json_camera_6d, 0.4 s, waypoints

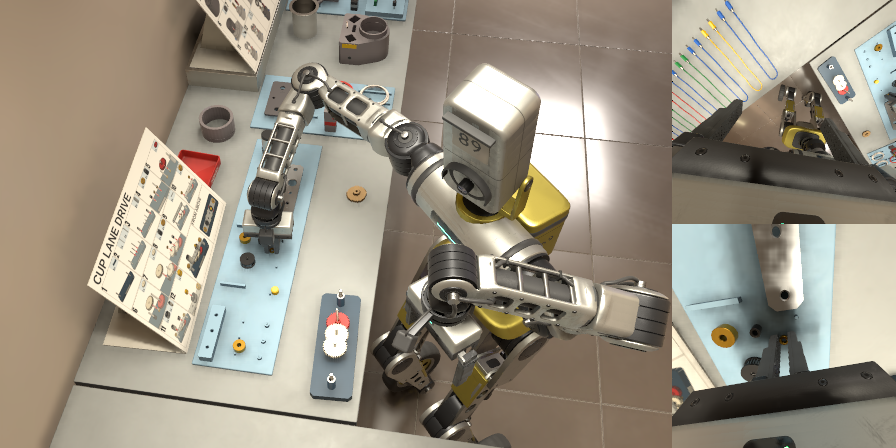R -154 57 1763, 1 59 81, 100 5 -5, 12. L 151 185 1109, 1 59 81, -52 -69 50, 110. Base. Camera 1482, -1 -59 -81
{"right": {"position": [-0.154, 0.057, 1.763], "rotation": [0.071, -0.809, 0.583, 0.997, 0.052, -0.050], "gripper": 0.012}, "left": {"position": [0.151, 0.185, 1.109], "rotation": [-0.852, 0.429, -0.301, -0.524, -0.687, 0.504], "gripper": 0.110}, "base": [0.000, 0.000, 0.000]}

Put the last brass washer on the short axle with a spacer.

{"right": {"position": [-0.154, 0.049, 1.751], "rotation": [0.072, -0.809, 0.584, 0.997, 0.052, -0.050], "gripper": 0.000}, "left": {"position": [0.151, 0.185, 1.109], "rotation": [-0.852, 0.429, -0.301, -0.524, -0.687, 0.504], "gripper": 0.110}, "base": [0.000, 0.000, 0.000]}
